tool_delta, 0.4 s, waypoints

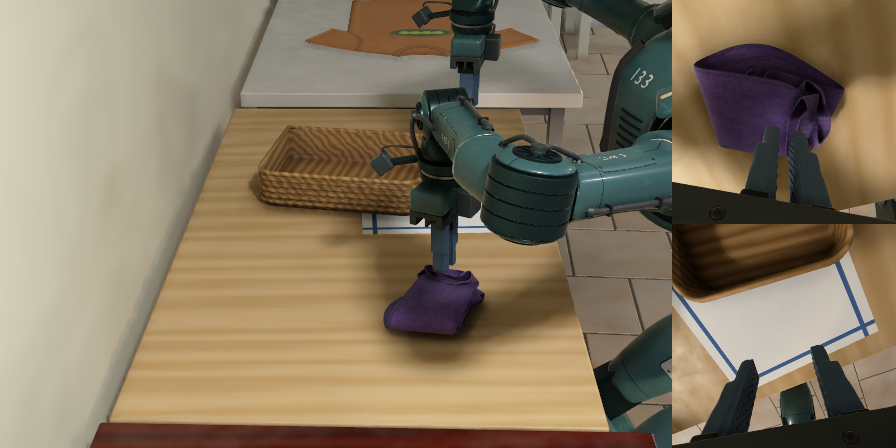R 203 596 1657, 0 100 0, 27 0 96, 46. L 132 681 1283, 2 100 3, 51 -4 86, 11. Base. Camera 758, -1 44 90, 100 2 0

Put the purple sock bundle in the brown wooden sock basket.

R500500500 L500488517498500501497 B500500500
